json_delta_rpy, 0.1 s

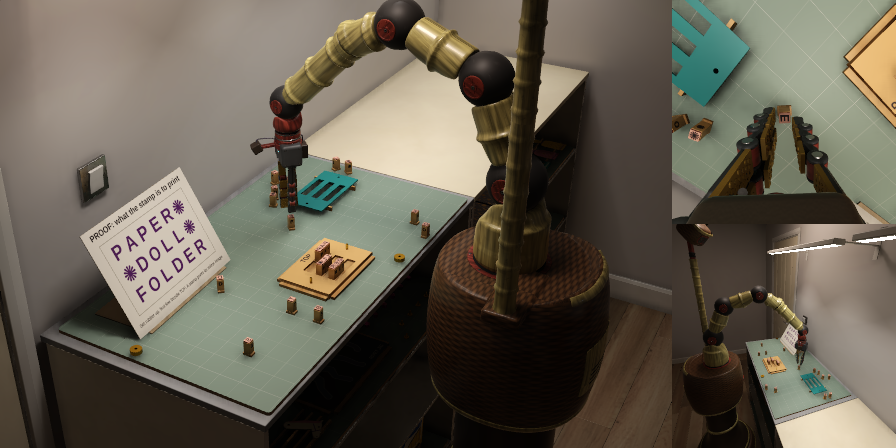R 652 -90 997, -1 0 -100, -70 71 1, 19. Base. Camera -510 1759 2228, 42 -75 -51, -87 -49 0

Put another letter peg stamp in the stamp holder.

{"arm": {"position": {"x": 0.8, "y": 0.3, "z": -3.8}, "rotation": {"roll": 0.0, "pitch": 0.0, "yaw": -0.2}, "grip": 0.20}}
